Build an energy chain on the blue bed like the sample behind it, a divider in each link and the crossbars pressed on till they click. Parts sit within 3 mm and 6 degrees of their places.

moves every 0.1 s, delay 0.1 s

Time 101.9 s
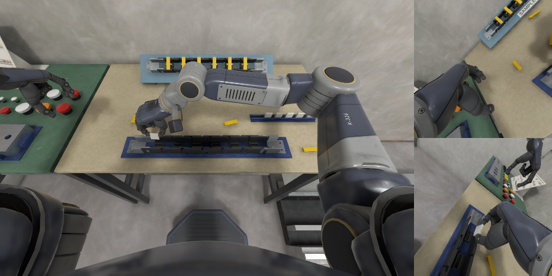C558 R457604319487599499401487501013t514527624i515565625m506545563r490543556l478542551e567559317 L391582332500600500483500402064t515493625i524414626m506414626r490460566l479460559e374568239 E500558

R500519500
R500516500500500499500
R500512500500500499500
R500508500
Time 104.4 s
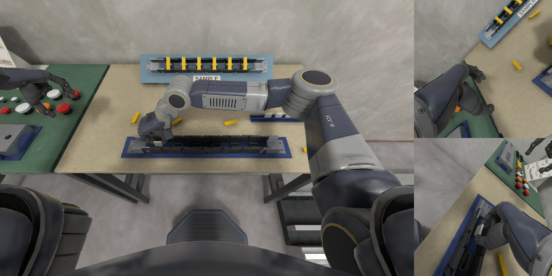C558 R456618319501600498400502501016t514525624i515568625m506545563r490543556l478542551e559562318 L391582332500600500483500402064t515493625i524414626m506414626r490460566l479460559e374568239 E500558

R501498499i500501500m500499506r500497503
R501490499t501499500m500498507r500498506l501498505e499491501
R504481500m500498505l501499504
R518475504m500499504r500500503
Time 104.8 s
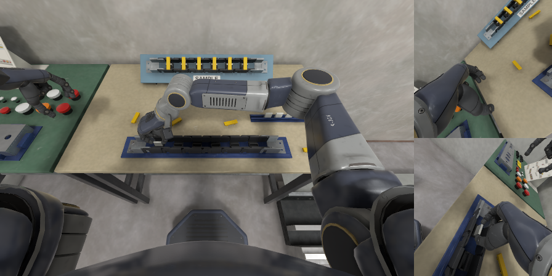C558 R456616319501600498400501501017t514524624i515570625m506543568r490540559l478540553e559560318 L391582331500600500483500402064t515493625i524414626m506414626r490460566l479460559e374568239 E500558

R534474509r500500502l501499503
R547482514m500500502r500500502e542496492
R554492516m500501502r500500502e545503488
R556498517r500500502l500500502e546508484
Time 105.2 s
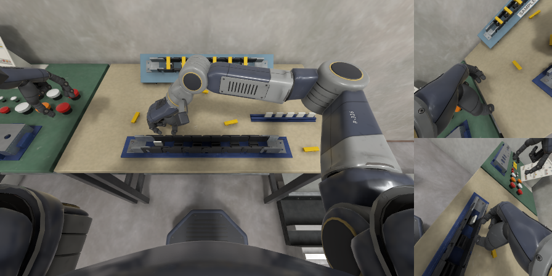C558 R469606324501600498400501501017t515524624i515570625m506542572r490540563l479539557e572556316 L392582332500600500483500402064t515493625i524414626m506414626r490460566l479460559e374568239 E500558

R556500517500500500500r500500502e544508481
R557500518501499500500m500501501e540507479
R557500518e537508477
R557500517e533509476
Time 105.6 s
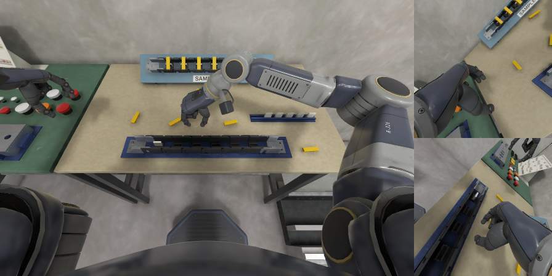C558 R497606333501600499400501500018t515524624i515570625m507543574r490540566l479539559e596561305 L391582331500600500483500402064t515493625i524414626m506414626r490460566l479460559e374568239 E500558

R557500517500500500500e528507477
R557500517e525506477
R556499518e521504479
R556499518501500500500e517504481
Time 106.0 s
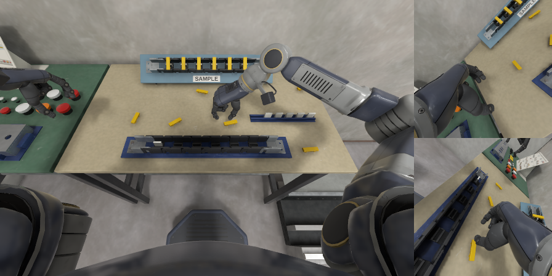C558 R518606340500600499400500500018t515524624i515570625m507544574r490540566l479539559e605563297 L391582331500600500483500402064t515493625i524414626m506414626r490460566l479460559e374568239 E500558

R557500517e515503482
R557500517e511502486
R555501517e507500491
R550503516e504499495
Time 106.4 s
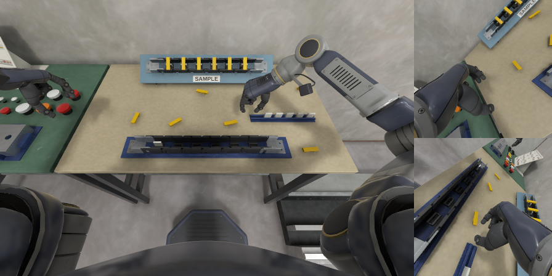C558 R543606348499600500400499500018t515524624i515570625m507544574r490540566l479539559e612565288 L391582332500600500483500402064t515493625i524414626m506414626r490460566l479460559e374568239 E500558

R543506513e502501497
R528509508e500503499
R514511504e499504500
R505508501
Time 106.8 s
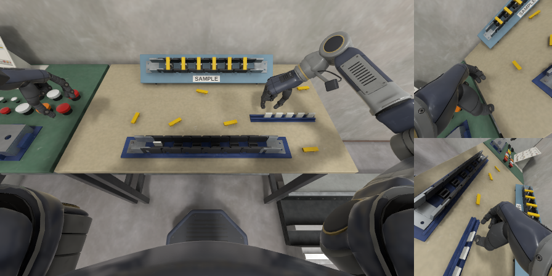C558 R561609354499600500400499500018t515524624i515570625m507544574r490540566l479539559e613566286 L391582332500600500483500402064t515493625i524414626m506414626r490460566l479460559e374568239 E500558

hold
hold
hold
hold
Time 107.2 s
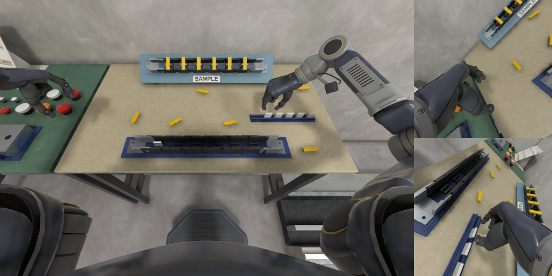C558 R562611354500600500400500500018t515524624i515570625m507544574r490540566l479539559e613566286 L391582331500600500483500402064t515493625i524414626m506414626r490460566l479460559e374568239 E500558

R500505499
R500510499
R500513499
R500513499
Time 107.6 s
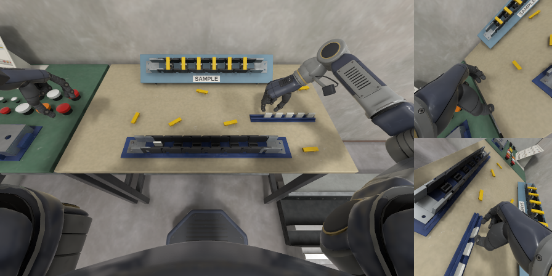C558 R562614354500600500400500500018t515524624i515570625m507544574r490540566l479539559e613568286 L391582332500600500483500402064t515493625i524414626m506414626r490460566l479460559e374568239 E500558

R500510499
R500507498
hold
R500500499
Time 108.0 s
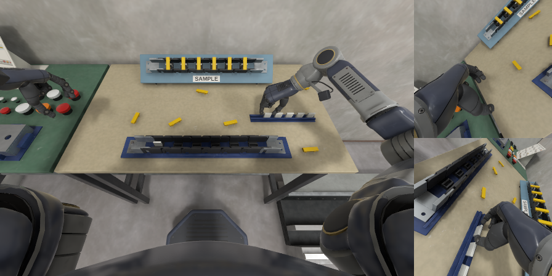C558 R562618354500600500400500500018t515524624i515570625m507544574r490540566l479539559e613570286 L391582331500600500483500402064t515493625i524414626m506414626r490460566l479460559e374568239 E500558

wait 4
R499501499t500505500i500495500
R498502499
Ri500495500
Rt500501500i500498500
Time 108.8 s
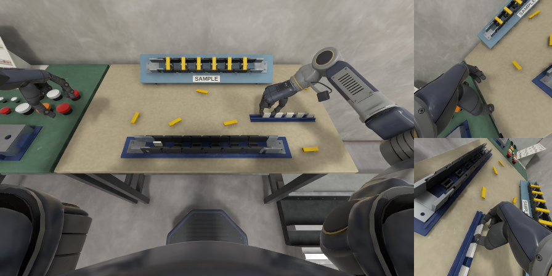C558 R562619354500600500400500500014t515526624i515567626m507544574r490540566l479539559e612571286 L391582332500600500483500402064t515493625i524414626m506414626r490460566l479460559e374568239 E500558

Rt500505499i501494499m500500499r500500499l500501499
Rt501510497i502490497m500500497r500500497l501500498
Rt501512497i502489497l501500497
R500498499t501512497i502488497m500500497r500500497l501501497
R500490499i501488497m500500497r500500497l501500497e501493501
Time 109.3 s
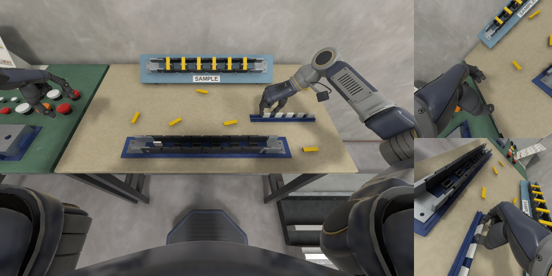C558 R561619354500600500400500500012t515527624i516566625m507544571r490540563l479539557e612571286 L391582332500600500483500402064t515493625i524414626m506414626r490460566l479460559e374568239 E500558

R498481498m500500497r500500497l500500498e501489503
R488472493500500501500m500500497r500500497l500500498e502488501
R474468488e501488502
R460477483500500502500i502489497m500500497r500501497l500501498e500492502
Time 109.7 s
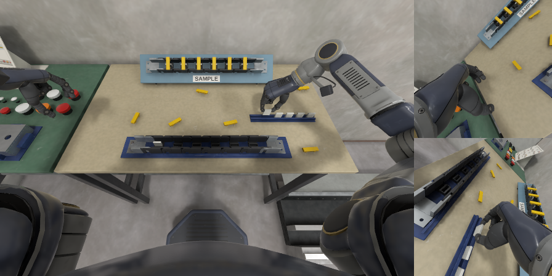C558 R559611353499600500400499500012t515527624i515565625m507544568r490540560l479539554e613567286 L391582331500600500483500402064t515493625i524414626m506414626r490460566l479460559e374568239 E500558

R450489479e497500504
R446496477500500502500m500500497l500501498e494504507
R445499477500500503500e492503510
R446500477500500503500m500501498r500501499l500501499e489503513
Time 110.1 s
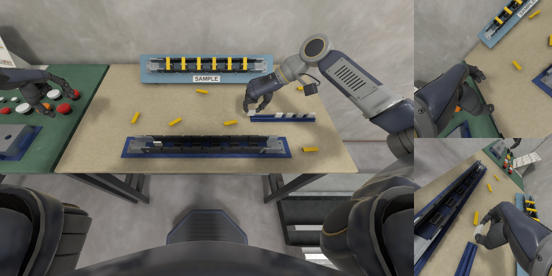C558 R538605345497600500400497500012t515527624i515565625m507544565r490541557l478540552e612566288 L391582332500600500483500402064t515493625i524414626m506414626r490460566l479460559e374568239 E500558

R447499477500500503500e487502515
R446499477500500503500e484499518
R446500477500500503500r499502499e481498520
R446499477500500503500e477498522
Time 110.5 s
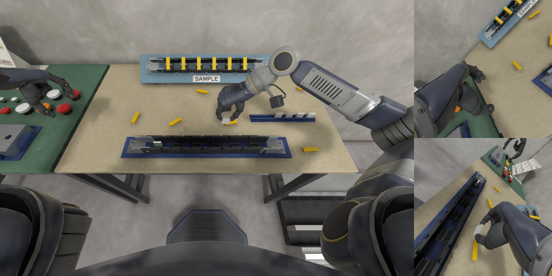C558 R511605334493600500400493500012t515527624i515565625m507545563r490542556l478541551e604565297 L391582332500600500483500402064t515493625i524414626m506414626r490460566l479460559e374568239 E500558

R447499477500500503500e473498523
R447500477500500503500e471496523
R448502477500500503500e466495523
R455508480e468499519
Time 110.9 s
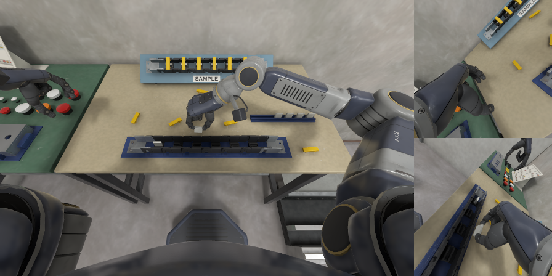C558 R490605325490599499400490500012t515527624i515565625m507545563r490543556l478542551e594563305 L391582332500600500483500402064t515493625i524414626m506414626r490460566l479460559e374568239 E500558

R465515484500501502500e474504513
R481518491e485508506
R496517497e497511500
R502511499e500506499
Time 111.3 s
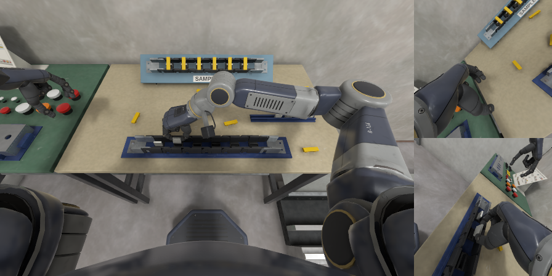C558 R474611319488599499401488501012t515527624i515565625m507545563r490543556l478542551e584564311 L391582332500600500483500402064t515493625i524414626m506414626r490460566l479460559e375568239 E500558

Re501503499
hold
hold
R501501500
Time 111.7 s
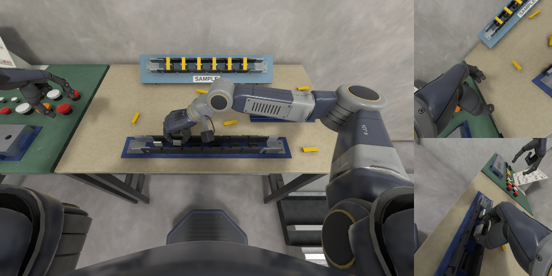C558 R474614319487599499401488501012t515527624i515565625m507545563r490543556l478542551e583566311 L391583332500600500483500402064t515493625i524414626m506414626r490460566l479460559e374568239 E500558

R500503501501501500500
R500504500
R501504499
R502502499
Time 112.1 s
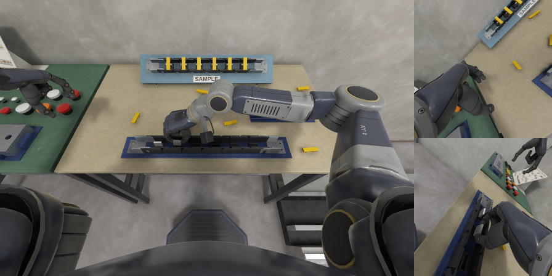C558 R474615319488599500401488502012t515527624i515565625m507545563r490543556l478542551e583567311 L391583332500600500483500402064t515493625i524414626m506414626r490460566l479460559e374568239 E500558

R503501499
R501501499500500497500t502512497i501489497
R498502499500500493500
R497503499500500492500
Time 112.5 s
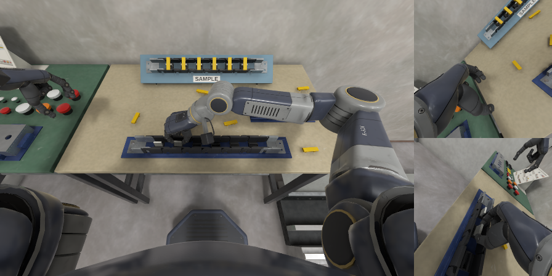C558 R474616319491600500400491502012t515527624i515565625m507545563r490543556l478542551e581565312 L391583332500600500483500402064t515493625i524414626m506414626r490460566l479460559e374568239 E500558

R497503500500500493500
R499501499500500496500
hold
hold
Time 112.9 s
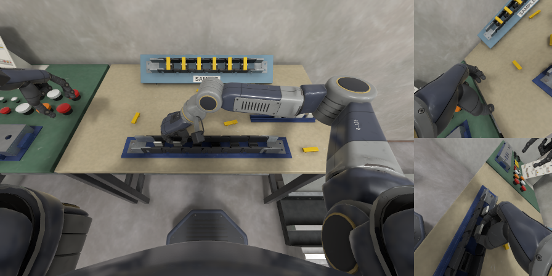C558 R473618319499600500400499502012t516527624i515565625m507545563r490543556l478542551e577563314 L391583332500600500483500402064t515493625i524414626m506414626r490460566l479460559e374568239 E500558

hold
R500500500t500509498i501492498
R500501499t500503499i500497499
Rt500499500i500501500
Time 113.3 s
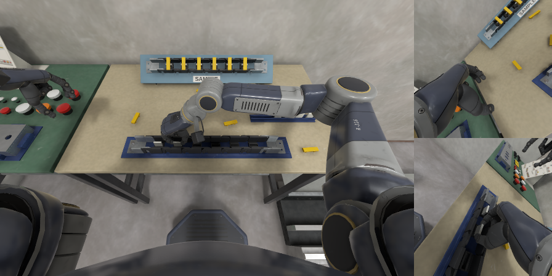C558 R473618319499600500400499502013t516527624i515566625m507545563r490543556l478542551e577563314 L391583332500600500483500402064t515493625i524414626m506414626r490460566l479460559e374568239 E500558

R501500499t500498500i500502500
Rt500497500i500503500
hold
Ri500502500m500500502r500499501l500499501
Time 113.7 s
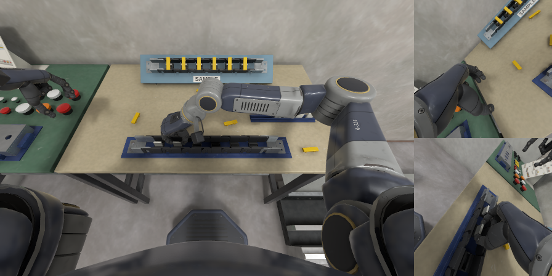C558 R473618319499600500400499502016t516525624i515568625m507545563r490543556l478542551e577563314 L391583332500600500483500402064t515493625i524414626m506414626r490460566l479460559e374568239 E500558

R501498499m500499506r500499502e499495501
R501491499m500498507r500498506l501498505
R504483499m499499507r500499504l501499504
R516476504m500500502r500499507l501498504
